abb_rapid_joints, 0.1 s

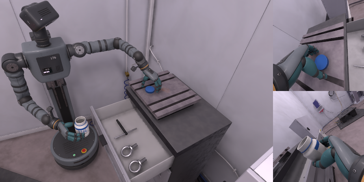R joints -3 7 -22 100 58 -17 30, 460 48 208, 28 95 -16, 96 -27 4, 63, tips 11 8 124, 21 86 125, 3 87 125, -12 88 122, -28 79 109. L joints 24 90 -19 91 67 -65 40, 433 519 315, 0 0 -100, -82 -57 0, 90, tips 15 6 124, 21 -99 125, 4 -99 125, -12 -100 122, -27 -98 106. Torso joints 730. Camera 1119 -20 1017, -64 41 -65, 50 86 4
T_ROB_R: MoveAbsJ [-2.8,6.8,-21.8,100.2,57.9,-17.4,29.7], vmax, fine, tool0;
T_ROB_R: g_MoveTo 62.9;
T_ROB_R: Set_thumb [10.8,8.4,124.1];
T_ROB_R: Set_index [20.5,85.8,125.3];
T_ROB_R: Set_middle [3.2,86.9,125.2];
T_ROB_R: Set_ring [-12.2,87.8,122.0];
T_ROB_R: Set_little [-27.8,78.5,109.5];
T_ROB_L: MoveAbsJ [23.8,90.1,-18.8,91.3,67.2,-65.1,40.1], vmax, fine, tool0;
T_ROB_L: g_MoveTo 89.7;
T_ROB_L: Set_thumb [15.3,5.6,124.2];
T_ROB_L: Set_index [21.0,-98.9,125.3];
T_ROB_L: Set_middle [4.0,-99.1,125.4];
T_ROB_L: Set_ring [-12.4,-100.0,121.6];
T_ROB_L: Set_little [-27.5,-97.9,105.7];
Set_torso [730.1];

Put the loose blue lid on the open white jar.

T_ROB_R: MoveAbsJ [-2.8,6.7,-21.6,100.5,57.8,-17.6,29.9], vmax, fine, tool0;
T_ROB_R: g_MoveTo 47.8;
T_ROB_R: Set_thumb [18.5,55.0,111.5];
T_ROB_R: Set_index [20.6,59.3,121.4];
T_ROB_R: Set_middle [4.1,70.5,122.2];
T_ROB_R: Set_ring [-11.9,82.2,121.9];
T_ROB_R: Set_little [-27.6,79.2,109.5];
T_ROB_L: MoveAbsJ [22.7,91.0,-19.8,91.8,67.3,-63.1,41.3], vmax, fine, tool0;
T_ROB_L: g_MoveTo 89.9;
T_ROB_L: Set_thumb [15.2,5.9,124.1];
T_ROB_L: Set_index [21.1,-99.7,125.8];
T_ROB_L: Set_middle [3.9,-99.7,125.4];
T_ROB_L: Set_ring [-12.4,-100.6,121.7];
T_ROB_L: Set_little [-27.8,-99.9,105.0];
